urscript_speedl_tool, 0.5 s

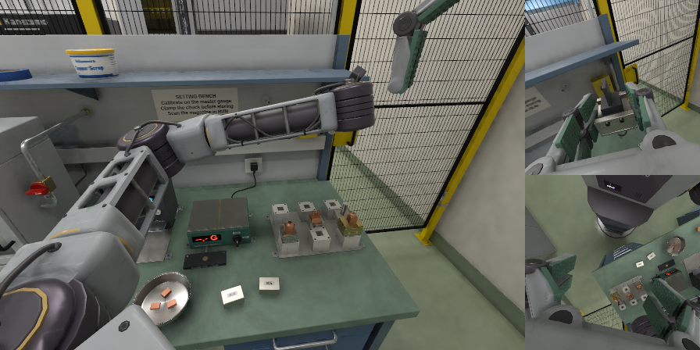R 177 41 182, 0 100 0, -79 0 61, 112. L 201 164 622, 19 25 95, 98 0 -19, 52. Camera 651, 0 52 85, 100 0 0

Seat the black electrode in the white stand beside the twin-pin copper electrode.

speedl(in_tool([0.001, -0.001, 0.000, 0.00, 0.00, 0.00]), a=5) # right
rq_move(0) # right
speedl(in_tool([-0.243, 0.013, -0.006, 0.30, -0.01, -0.06]), a=5) # left
rq_move(160) # left
